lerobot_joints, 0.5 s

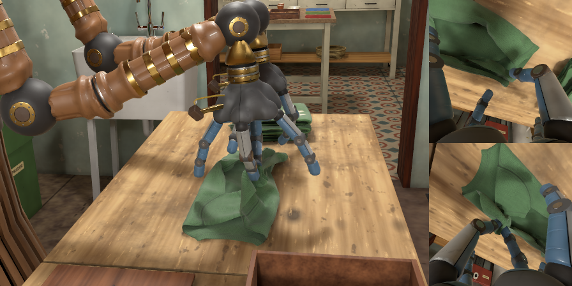R joints 2 12 -6 103 0 -109 -73, 639 -220 90, 10 -2 -99, 24 97 0, 0, tips 0 -11 179, 116 0 177, 1 9 179, -116 0 177. L joints -16 20 -5 90 3 -101 -13, 676 24 72, 12 -8 -99, -82 55 -14, 60, tips 0 40 179, 146 0 158, 0 -39 179, -146 0 157. Torso joints 485. Camera 610 -1205 500, -5 94 -34, 100 4 -3
{"right_j1.pos": 1.9, "right_j2.pos": 12.3, "right_j3.pos": -5.6, "right_j4.pos": 103.1, "right_j5.pos": -0.5, "right_j6.pos": -109.3, "right_j7.pos": -72.9, "right_grip.pos": 0, "right_thumb_x.pos": 0.0, "right_thumb_y.pos": -10.9, "right_thumb_z.pos": 179.4, "right_index_x.pos": 115.8, "right_index_y.pos": 0.0, "right_index_z.pos": 176.6, "right_middle_x.pos": 1.1, "right_middle_y.pos": 9.0, "right_middle_z.pos": 179.2, "right_ring_x.pos": -115.7, "right_ring_y.pos": 0.0, "right_ring_z.pos": 176.9, "left_j1.pos": -15.7, "left_j2.pos": 19.6, "left_j3.pos": -4.5, "left_j4.pos": 90.2, "left_j5.pos": 3.4, "left_j6.pos": -101.4, "left_j7.pos": -12.8, "left_grip.pos": 31, "left_thumb_x.pos": 0.0, "left_thumb_y.pos": 39.7, "left_thumb_z.pos": 179.0, "left_index_x.pos": 145.7, "left_index_y.pos": 0.0, "left_index_z.pos": 157.6, "left_middle_x.pos": 0.2, "left_middle_y.pos": -39.5, "left_middle_z.pos": 178.8, "left_ring_x.pos": -145.7, "left_ring_y.pos": 0.2, "left_ring_z.pos": 157.4, "t1.pos": 484.6}

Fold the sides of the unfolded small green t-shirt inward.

{"right_j1.pos": 3.4, "right_j2.pos": 17.5, "right_j3.pos": -5.8, "right_j4.pos": 100.4, "right_j5.pos": 0.2, "right_j6.pos": -111.6, "right_j7.pos": -79.5, "right_grip.pos": 0, "right_thumb_x.pos": 0.0, "right_thumb_y.pos": 16.7, "right_thumb_z.pos": 160.6, "right_index_x.pos": 116.7, "right_index_y.pos": 0.0, "right_index_z.pos": 176.4, "right_middle_x.pos": 0.1, "right_middle_y.pos": -28.6, "right_middle_z.pos": 149.4, "right_ring_x.pos": -115.9, "right_ring_y.pos": 0.0, "right_ring_z.pos": 176.9, "left_j1.pos": -15.8, "left_j2.pos": 19.5, "left_j3.pos": -4.5, "left_j4.pos": 90.2, "left_j5.pos": 3.4, "left_j6.pos": -101.4, "left_j7.pos": -12.8, "left_grip.pos": 31, "left_thumb_x.pos": 0.0, "left_thumb_y.pos": 39.8, "left_thumb_z.pos": 179.0, "left_index_x.pos": 146.0, "left_index_y.pos": 0.0, "left_index_z.pos": 157.4, "left_middle_x.pos": 0.2, "left_middle_y.pos": -39.0, "left_middle_z.pos": 178.7, "left_ring_x.pos": -146.1, "left_ring_y.pos": 0.2, "left_ring_z.pos": 157.1, "t1.pos": 484.6}
